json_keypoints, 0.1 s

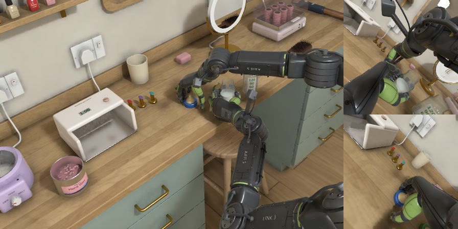R 711 6 17, 0 0 -100, 97 25 0, 69, tips 15 2 124, 21 83 125, 4 89 125, -13 91 122, -27 83 111. L 619 -78 59, 57 -79 -21, -81 -59 0, 43, tips 16 -16 125, 21 -74 126, 4 -74 126, -12 -73 121, -28 -67 109. Camera -47 652 820, 61 -45 -65, -64 -76 -8
{"right": {"points": [710.8, 6.1, 136.9, 668.0, -5.1, 16.8, 753.7, 17.4, 16.9], "thumb": [15.1, 2.4, 124.3], "index": [20.6, 82.9, 125.0], "middle": [3.7, 89.2, 125.0], "ring": [-12.7, 90.6, 121.5], "little": [-26.7, 82.9, 110.9]}, "left": {"points": [549.7, 17.4, 83.8, 593.1, -96.2, 59.2, 644.2, -59.1, 59.2], "thumb": [16.0, -15.9, 124.6], "index": [21.4, -73.7, 125.8], "middle": [4.3, -74.3, 125.9], "ring": [-12.3, -72.8, 121.3], "little": [-27.8, -67.4, 109.3]}}

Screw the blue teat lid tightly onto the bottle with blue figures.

{"right": {"points": [710.7, 6.1, 136.9, 672.5, -3.9, 16.9, 749.2, 16.3, 16.9], "thumb": [15.0, 7.4, 124.3], "index": [20.6, 77.3, 125.0], "middle": [3.7, 84.2, 125.0], "ring": [-12.7, 85.6, 121.5], "little": [-27.4, 86.0, 109.1]}, "left": {"points": [549.7, 17.3, 83.9, 599.0, -91.9, 59.2, 638.2, -63.5, 59.1], "thumb": [18.3, -57.1, 111.5], "index": [20.4, -49.9, 119.5], "middle": [4.6, -60.9, 122.2], "ring": [-12.6, -68.9, 120.7], "little": [-27.7, -67.8, 109.3]}}
